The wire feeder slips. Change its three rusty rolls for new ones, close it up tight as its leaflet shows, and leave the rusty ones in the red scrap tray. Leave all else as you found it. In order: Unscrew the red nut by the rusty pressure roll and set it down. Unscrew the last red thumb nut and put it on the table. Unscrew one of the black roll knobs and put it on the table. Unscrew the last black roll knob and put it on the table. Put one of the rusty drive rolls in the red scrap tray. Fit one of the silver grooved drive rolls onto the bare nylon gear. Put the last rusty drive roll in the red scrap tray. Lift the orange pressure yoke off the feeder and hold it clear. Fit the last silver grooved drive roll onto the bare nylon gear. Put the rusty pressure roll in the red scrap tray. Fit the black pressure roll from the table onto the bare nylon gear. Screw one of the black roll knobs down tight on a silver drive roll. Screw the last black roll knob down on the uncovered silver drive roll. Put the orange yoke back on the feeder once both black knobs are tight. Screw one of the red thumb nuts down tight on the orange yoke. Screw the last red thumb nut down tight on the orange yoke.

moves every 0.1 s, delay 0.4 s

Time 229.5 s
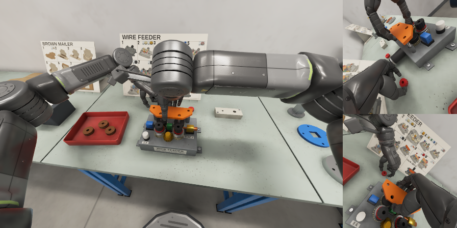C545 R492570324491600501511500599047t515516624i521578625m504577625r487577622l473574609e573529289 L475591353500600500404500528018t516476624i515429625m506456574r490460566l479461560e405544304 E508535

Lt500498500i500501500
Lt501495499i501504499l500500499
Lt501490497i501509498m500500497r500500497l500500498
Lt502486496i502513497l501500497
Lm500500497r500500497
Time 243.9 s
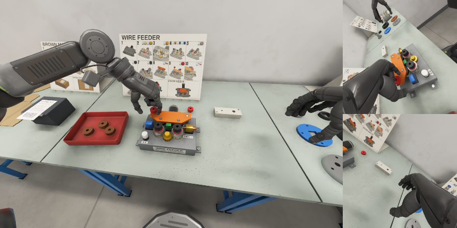C545 R580559296492600501511500599070t515504625i521589625m504589626r487590622l472591609e632545221 L476571324493600501401493507028t515481624i514420626m507457574r490460566l479460559e389536294 E508535

L509499520
L518500513
L524501503i499493500
L522501490i499490501
L518500479i499486501
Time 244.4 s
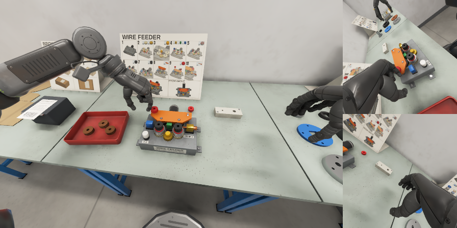C545 R580559296493600501511500599070t515504625i521589625m504589626r487590622l472591609e632544221 L470571330493600500401493507023t515481624i516430625m507457574r490460566l479460559e387537292 E508535

L511499478i500487501
Li501496500
L500499497i501501500
Li500504500
Li500505500
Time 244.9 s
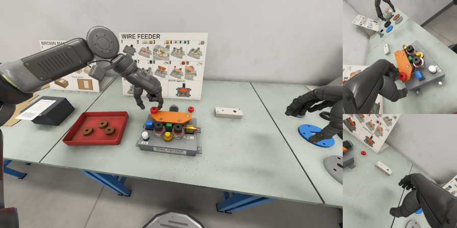C546 R580559295493600500511500599070t515504625i521589625m504589626r487590622l472591609e632544220 L479571328493600500400493507027t515481624i514422625m507457574r490460566l479460559e392536295 E508535

hold
L499498497
L494498490e493498494
L488499484e486498488
L481500487
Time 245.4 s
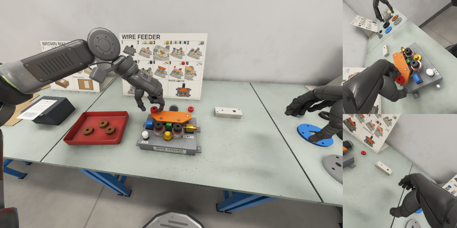C545 R580559296493600501511500599070t515504625i521589625m504589626r487590622l472591609e632544220 L479571328493600500401493507026t515481624i515425625m507457574r490460566l479460559e392536296 E508535

L478499497
L481499509
L487499517
L498499521
L508500520
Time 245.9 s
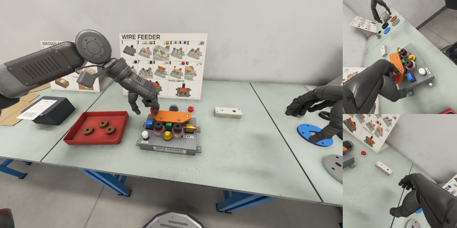C545 R580559296493600501511500599070t515504625i521589625m504589626r487590622l472591609e632544221 L474571324493600501401493507025t515481624i515425625m507457574r490460566l479460559e388536292 E508535

L518500513
L523501503i499493501
L522500490i499489502e509495506
L517500478i499485502e502494500
L507500470i500486501e495497495
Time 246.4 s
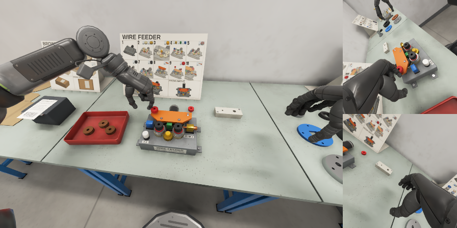C545 R581559296493600501511500599070t515504625i521589625m504589626r487590622l472591609e632544221 L472571332493600500401493507022t515481624i516432624m507457574r490460566l479460559e389537293 E508535

L494500471i501495500e486502489
L483499485i501502500e485503488
L478500498i500505500e485505488
L480500510i500506500e492505494
L486499517e500501500
